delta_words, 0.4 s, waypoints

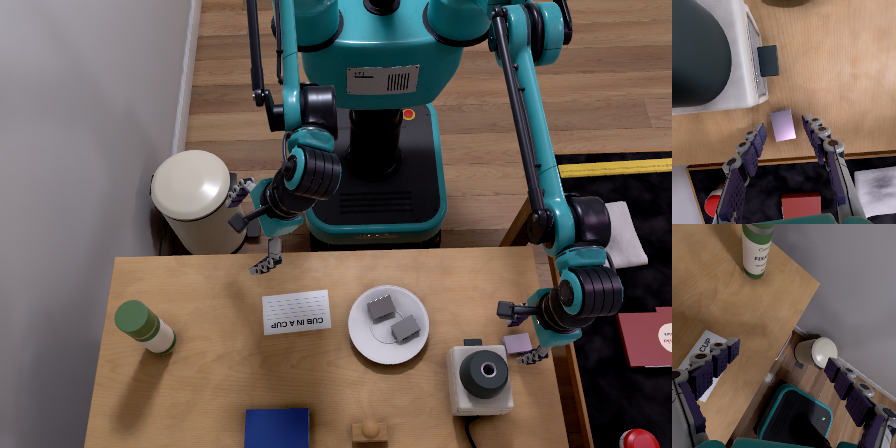R -189 901 406, -54 84 0, -35 -22 91, 116. L 304 1006 247, -11 99 -1, -14 0 99, 55. Camera 1040, -3 90 43, 100 3 0

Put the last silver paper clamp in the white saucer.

R right 0 open 1 L down 9 away 1
